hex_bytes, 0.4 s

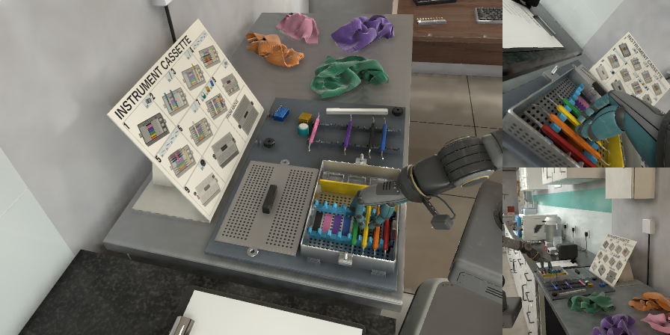R 157 606 490, -12 99 4, -92 -13 36, 3, tips 12 32 105, 18 47 106, 3 48 105. Base. Camera 642, -7 67 74, 99 11 0

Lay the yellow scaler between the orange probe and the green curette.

80180A7C0800800800F157E475F83080687281E7FD83180C800800800
